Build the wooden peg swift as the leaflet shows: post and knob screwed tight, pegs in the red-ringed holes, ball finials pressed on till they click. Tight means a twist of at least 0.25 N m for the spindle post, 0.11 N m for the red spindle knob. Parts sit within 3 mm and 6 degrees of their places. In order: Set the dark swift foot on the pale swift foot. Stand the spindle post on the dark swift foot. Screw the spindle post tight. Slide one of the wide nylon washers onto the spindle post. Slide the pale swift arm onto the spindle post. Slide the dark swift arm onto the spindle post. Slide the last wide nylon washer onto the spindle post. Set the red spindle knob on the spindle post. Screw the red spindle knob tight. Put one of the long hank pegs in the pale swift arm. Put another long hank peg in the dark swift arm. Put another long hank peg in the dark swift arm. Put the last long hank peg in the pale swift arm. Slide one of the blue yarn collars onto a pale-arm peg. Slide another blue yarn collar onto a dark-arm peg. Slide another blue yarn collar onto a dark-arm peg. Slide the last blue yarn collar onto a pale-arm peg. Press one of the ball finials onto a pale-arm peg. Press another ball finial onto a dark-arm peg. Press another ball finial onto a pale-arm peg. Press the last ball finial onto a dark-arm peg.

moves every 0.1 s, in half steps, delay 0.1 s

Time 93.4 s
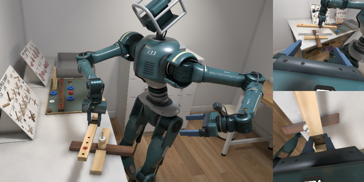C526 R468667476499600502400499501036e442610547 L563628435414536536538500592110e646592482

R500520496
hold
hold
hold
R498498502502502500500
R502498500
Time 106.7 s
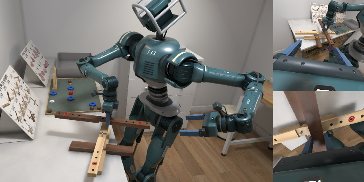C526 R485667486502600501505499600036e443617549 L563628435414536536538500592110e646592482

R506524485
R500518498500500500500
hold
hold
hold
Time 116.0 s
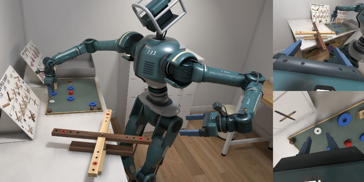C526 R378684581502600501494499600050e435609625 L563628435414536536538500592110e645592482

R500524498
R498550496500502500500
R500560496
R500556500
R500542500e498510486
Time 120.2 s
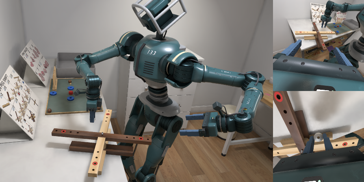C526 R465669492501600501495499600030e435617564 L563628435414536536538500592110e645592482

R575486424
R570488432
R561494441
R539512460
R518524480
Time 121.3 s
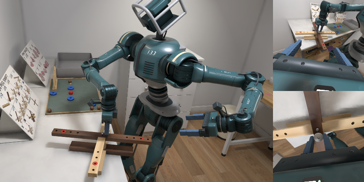C526 R484670472501600501495499600030e450617539 L563628435414536536538500592110e646592482

R466496498
R474502499
R492510499
hold
R500502500
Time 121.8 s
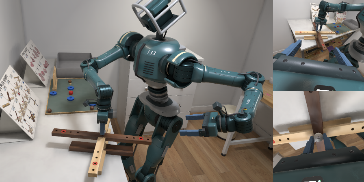C526 R479671471502600501495499600030e449616541 L563628435414536536538500592110e646592482

hold
hold
R500504500500498500500
R500508502
R500510502
R500512502
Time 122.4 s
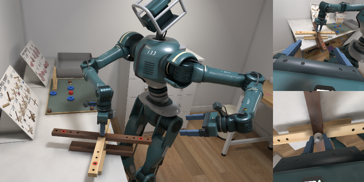C526 R479672472501600501494499600030e449617541 L563628435414536536538500592110e646592482

hold
hold
hold
R498502498507500495500
R496504496511498491500
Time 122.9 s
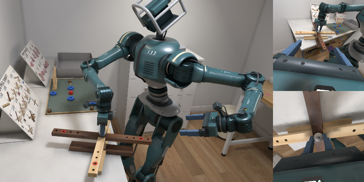C526 R479673472502600502494499600030e449617541 L563628435414536536538500592110e646592482

R498508496509498493500
R496512498
R496512498
hold
R496502496
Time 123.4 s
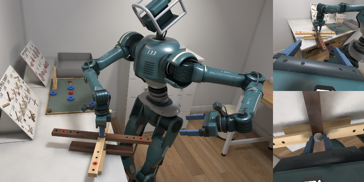C526 R479675472506600507493493599030e451618539 L563628435414536536538500592110e646592482

hold
R496502496498502502500
R498504498493500507500
R498506498487500511500
R498506500
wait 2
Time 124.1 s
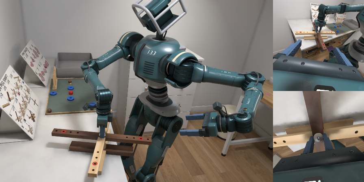C526 R479675472502600501493499600030e449618541 L563628435414536536538500592110e645592482

R498504500500500502518
hold
hold
hold
hold
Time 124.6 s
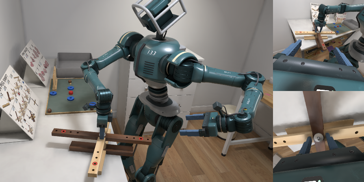C526 R479676472501600501493499600048e449618541 L563628435414536536538500592110e645592482

hold
R500490502
R498466504500498500500
R490448517500490500500
R477450540500478500500
R467460561500470500500
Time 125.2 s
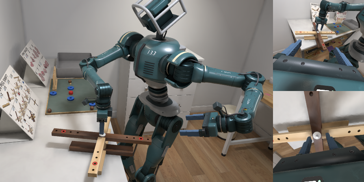C526 R477668474501600501488499599048e447615542 L563628435414536536538500592110e645592482

R459470574500466500500
R456482582502464500500
R454490583502462500500
R454494583502462498500
R456496584500464498500
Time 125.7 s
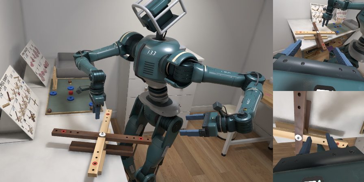C526 R466662496500600501456499590048e434611561 L563628435414536536538500592110e645592482

R454496583500464500500
R452494583502464500500
R452494581502464500500
R454496581500462500500
R454498581500462500500
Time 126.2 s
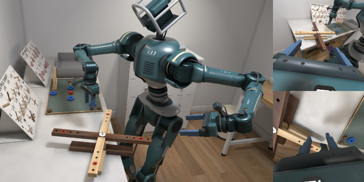C526 R453660518500600501428499569048e427608586 L563628435414536536538500592110e645592482

R454500581502464500500
R452502581502464500500
R452502583502462500500
R452504583500462500500
R453506579500464500500
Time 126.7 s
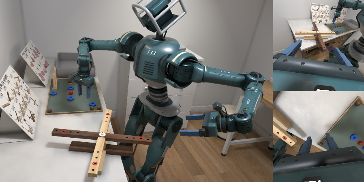C526 R441660541499600501408499540048e429604613 L563628435414536536538500592110e645592482

R453506577502464500500
R455504579502462500500
R454506581500462500500
R452508581500464500500
R450512581500464500500
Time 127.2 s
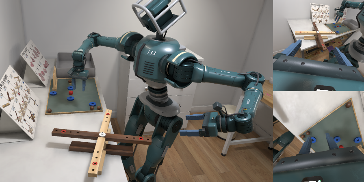C526 R428662563499600501400499506048e439600635 L563628435414536536538500592110e645592482

R454516583500462500500
R456518584502462500500
R458518582502464500500
R458520582500464500500
R459524580500462500500
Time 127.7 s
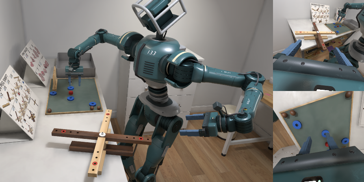C526 R414667588499600501405499469048e452594650 L563628435414536536538500592110e646592482

R459528578500462500500
R457532578500462500500
R457534578502464500500
R461534576502464500500
R469534561500470500500
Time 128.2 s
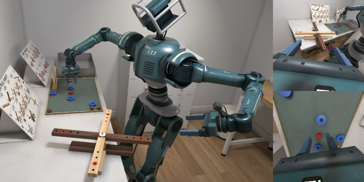C526 R404675608499600501419500441048e456593653 L563628435414536536538500592110e646592482

R480538538500482502500
R490530517500492502500
R497514506
hold
hold
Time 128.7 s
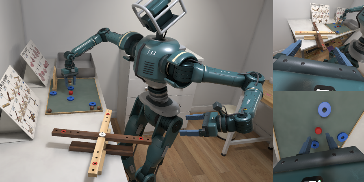C526 R400682615498600500427499432048e456593653 L563628435414536536538500592110e646592482

R500524500
R500550502
R502560502
R502558500
R502546500
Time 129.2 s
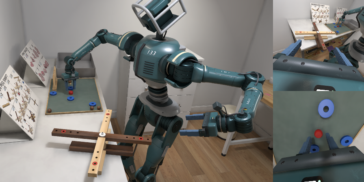C526 R400694615499600501427499432048e452597650 L563628435414536536538500592110e645592482

R500532500
R500516500
hold
hold
R500498502500500500460
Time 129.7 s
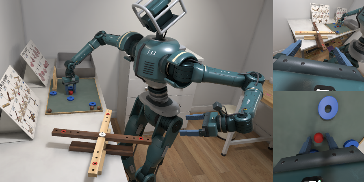C526 R401698615498600501427499432048e451599649 L563628435414536536538500592110e645592482

R498500502500500500460
R498500500500500500460
R500500498500500500466
hold
hold
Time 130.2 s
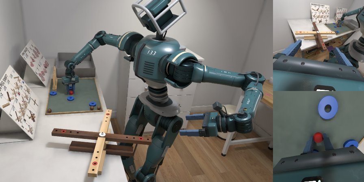C526 R400698615498600501427499432031e451599649 L563628435414536536538500592110e646592482

R500496500
R500482500
R500464500
R500450500
R500442502
R500450500
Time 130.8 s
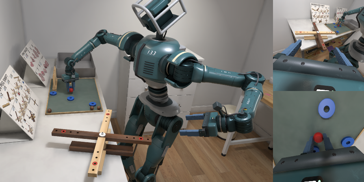C526 R400689615498600501427499432031e454595652 L563628435414536536538500592110e646592482

R500464498
R500482500
hold
hold
hold
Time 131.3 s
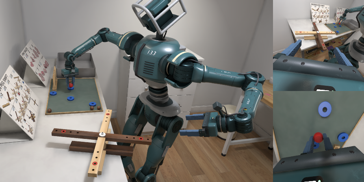C526 R400683615498600501427499432031e455593653 L563628435414536536538500592110e646592482

B499499501
B497497508
B494492520
B490485535
B486479548
B483474559
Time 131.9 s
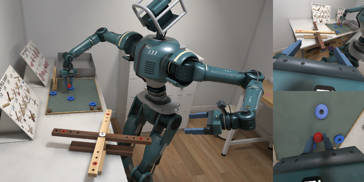C526 R397683611498600501431499428031e450593652 L570628440412536531533500594110e649592492

B481471566
B480470571
B480469572
B481470571
B482472565
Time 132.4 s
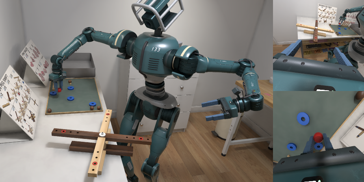C526 R385683591498600500451499413031e426593643 L595628469407536508508500600110e659592538

B484476557
B487480546
B491486534
B495492520
hold
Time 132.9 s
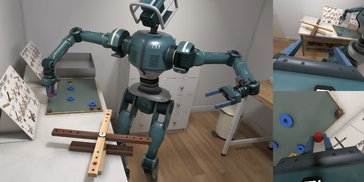C526 R379683572498600500470499404031e408593631 L610628496407536488487500599110e658592578

hold
hold
hold
hold
R516496486500492500500
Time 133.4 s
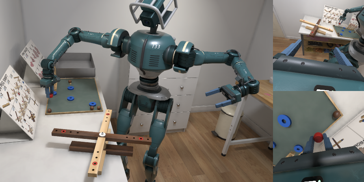C526 R379683571498600500471499404031e408593631 L610628496407536488487500599110e658592577

R534494468500482500500
R548490451500472500500
R557486440500466500500
R562486435500464500500
R564486435500464500500
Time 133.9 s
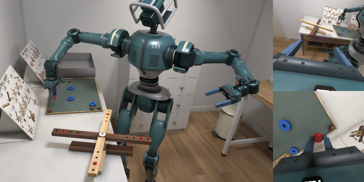C526 R389681561498600499490499401031e407595627 L610628496407536488487500599110e658592577

R564486435500464500500
R564486435500464500500
R564486435500464498500
R562486435500462500500
R562486437500462500500
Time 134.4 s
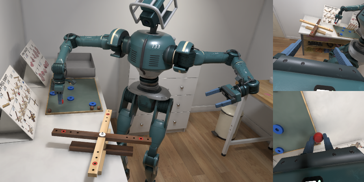C526 R406677543499600499524499403031e404601615 L610628496407536488487500599110e658592577

R561486439500464500500e497516435
R562486437500464500500e500514430
R561486439500464500500e504514428
R561488439500464500500e506512430
R561488439498464500500
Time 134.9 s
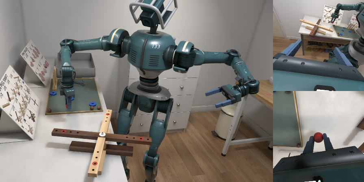C526 R424672524499600499559500419031e404607593 L610628496407536488487500599110e658592577

R564486437500464500500
R564484435500462500500
R566484437500462500500
R565484439500464500500
R564486437498464500500
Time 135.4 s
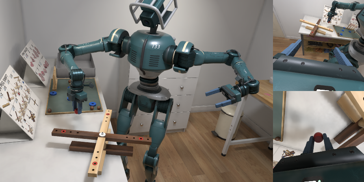C526 R442669506499600499583500445031e410609571 L610628496407536488487500599110e658592577

R562488437498464500500
R564488435500464500500
R566488435500464500500
R566488435500464500500
R566486437498464500500
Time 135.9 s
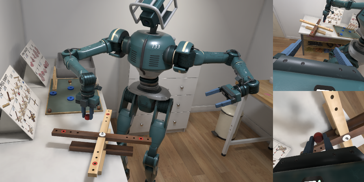C526 R457666490500600499596500473031e419609555 L610628496407536488487500599110e658592577

R565484439498464500500
R563482441498464500500
R557486444500466500500
R546494451500472500500
R530512467498482500500
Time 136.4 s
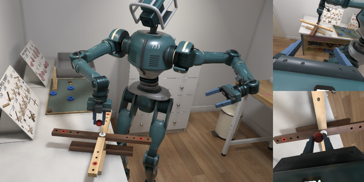C526 R476661472500600499600500509031e439606536 L610628496407536488487500599110e658592577

R516526484
R505522494
R500508498500500500500
hold
hold
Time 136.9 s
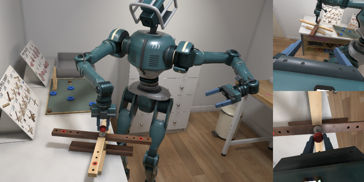C526 R479665469501600498599500515031e442607535 L610628496407536488487500599110e658592577

R497510510500492500500
R494522517502484500500
R496524514502488498500
R500516504
R500510500
